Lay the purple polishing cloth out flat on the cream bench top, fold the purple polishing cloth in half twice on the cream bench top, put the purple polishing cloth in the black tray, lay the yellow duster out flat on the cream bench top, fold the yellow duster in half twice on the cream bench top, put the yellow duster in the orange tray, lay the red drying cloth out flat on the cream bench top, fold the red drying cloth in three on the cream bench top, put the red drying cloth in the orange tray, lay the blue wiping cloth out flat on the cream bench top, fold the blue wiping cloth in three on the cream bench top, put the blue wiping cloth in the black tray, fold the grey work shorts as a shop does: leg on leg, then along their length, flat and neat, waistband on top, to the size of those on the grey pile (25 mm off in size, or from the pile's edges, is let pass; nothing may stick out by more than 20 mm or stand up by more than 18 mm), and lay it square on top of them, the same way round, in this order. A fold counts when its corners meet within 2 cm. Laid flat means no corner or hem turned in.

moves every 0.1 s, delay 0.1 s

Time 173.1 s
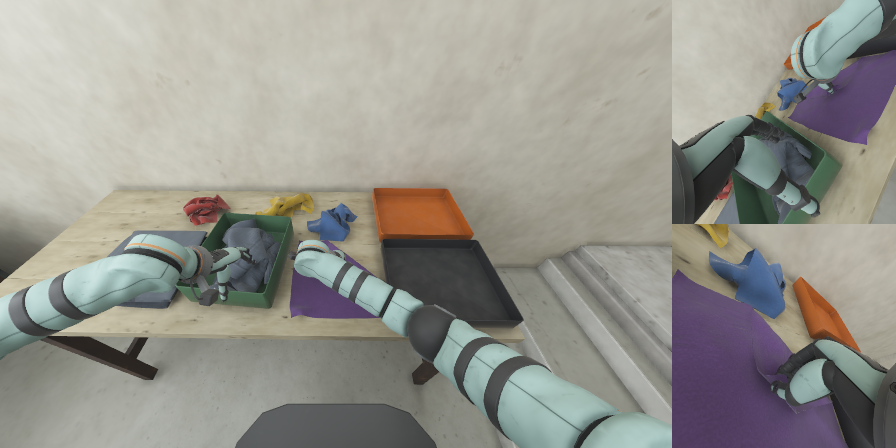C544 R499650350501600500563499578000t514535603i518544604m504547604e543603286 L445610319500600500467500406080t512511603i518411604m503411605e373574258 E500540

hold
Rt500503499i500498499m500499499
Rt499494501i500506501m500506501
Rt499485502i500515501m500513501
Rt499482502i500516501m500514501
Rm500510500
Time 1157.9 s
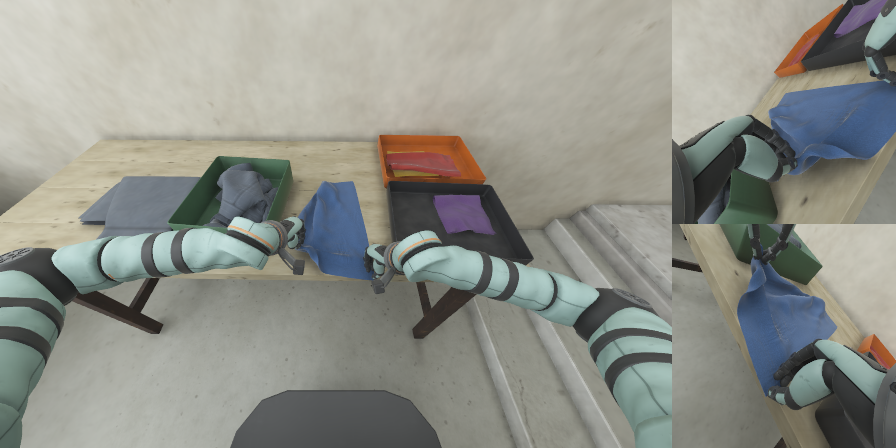C550 R523626316497599490462508592009t513529604i517550605m504550605e604587276 L477611328504599514473515405000t513465603i517453605m503453604e395572284 E500540

Rm499504502
hold
R500501499 L500501497
R500501498 L500502493
L499502490501499500500
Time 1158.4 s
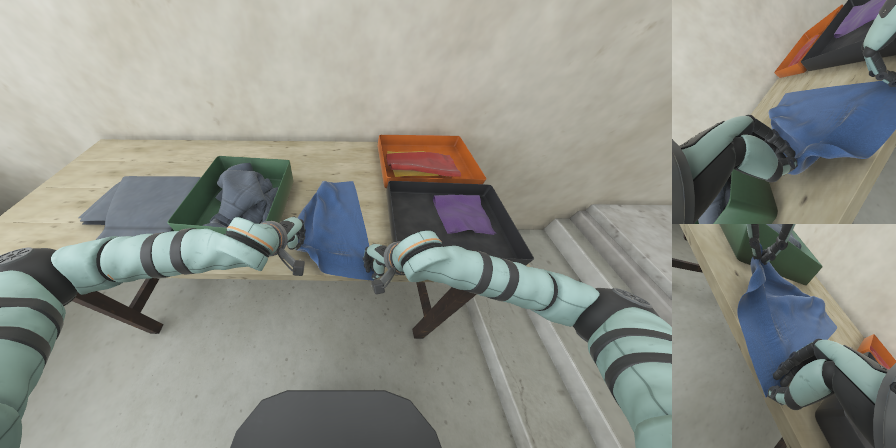C550 R522626316497599490462508592009t513529604i518550605m503550605e604587276 L477611327504599514473515405000t513465603i517453605m503453604e395572283 E500540

L498502488
R500501498 L498503487501499500500
R501501498 L498503486501499500500
R501502497 L498503486
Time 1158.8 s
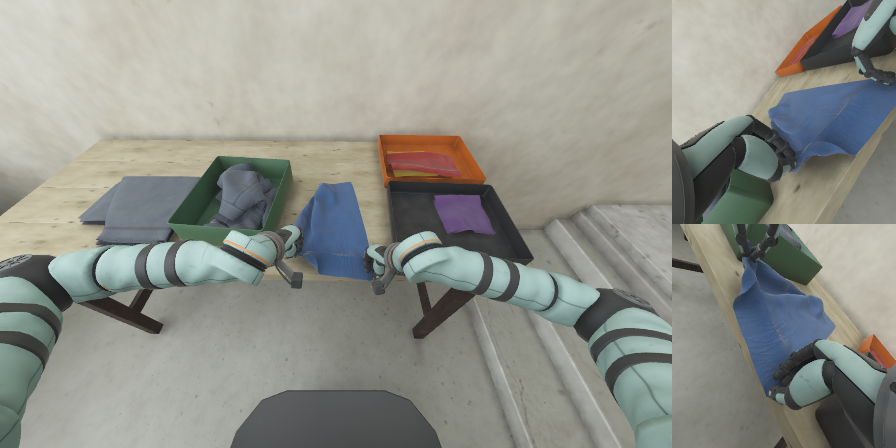C550 R523625316497599490462508592010t513529604i518550605m503551606e604587276 L476612322504599516474516405000t513465603i517453605m503453604e394574282 E500540

Rm500502501 L498503487501499500500
R500502497 L499503487
R500502497m500501501 L499502487500499500500
L499502488500499500500
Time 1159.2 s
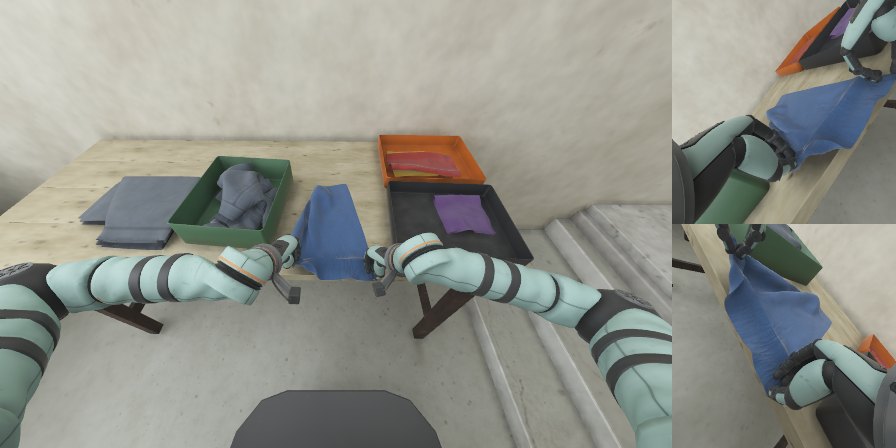C550 R523625315497599490462508592010t513529604i518550605m503552606e604587276 L475613317504598517475517405000t513465603i517453605m503453604e393576280 E500540

R500502498 L499503491500499500500
Rm501500500
Rt500504499i499497499m500498499
Rt501508498i499495499m500497499
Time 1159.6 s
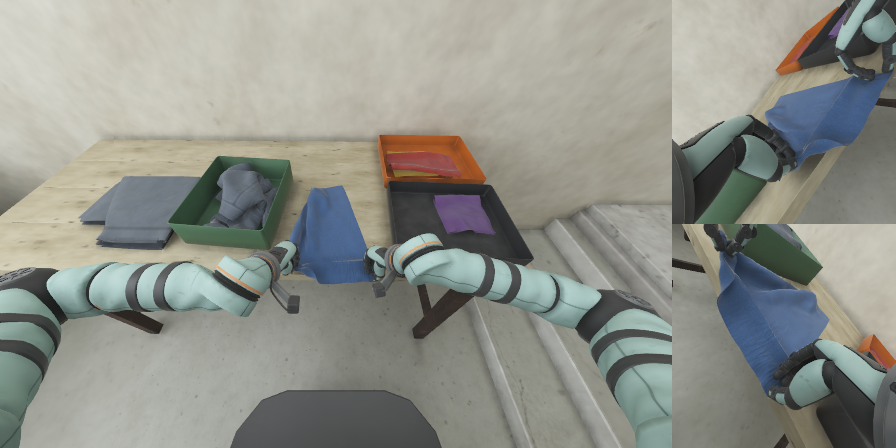C550 R523626315497599490462508592009t513529604i518550605m504551605e604588276 L475614314504598517476517404000t513465603i517453605m503453604e393578279 E500540

Rt501509497i499494498m500497499
hold
Rt499494502i500504501m500502501
R501494499
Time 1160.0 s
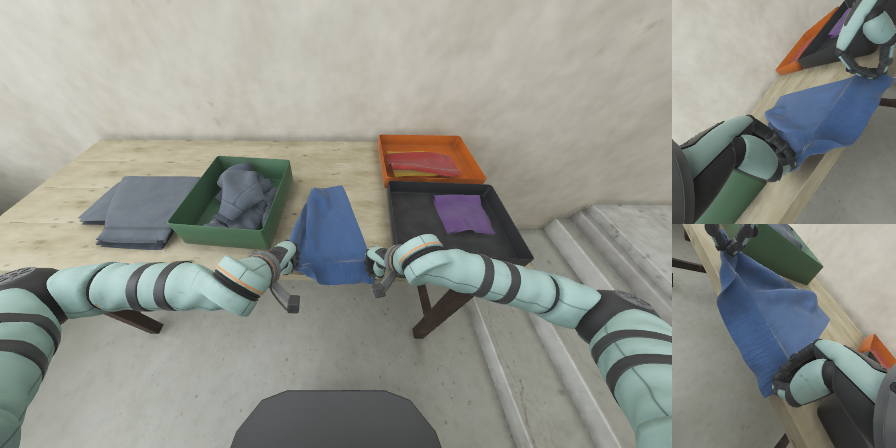C550 R523626315497599490462508592000t513536602i517545604m504547604e604588275 L475614314504599517476517404000t513465603i517453605m503453604e393578279 E500540

R500501499m500503501
Rt500497501
hold
Rm500501501
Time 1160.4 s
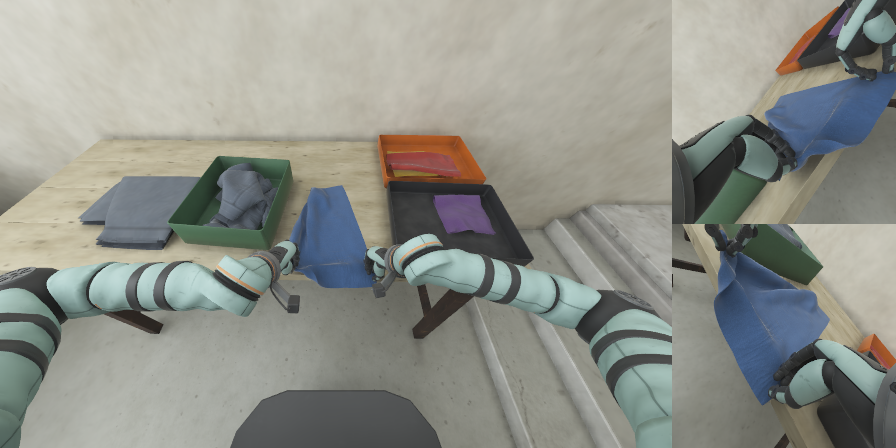C550 R523626315497599490462508592008t513529604i517549605m504549604e604588275 L475614314504598517476517404000t513465603i517453605m503453604e393578279 E500540

Ri501501501
R500501499t500497500i501504501m500504501
R500499498503500501500t500491500i501511500m500511501
R500497498508500502500t500486500i500518499m500519500
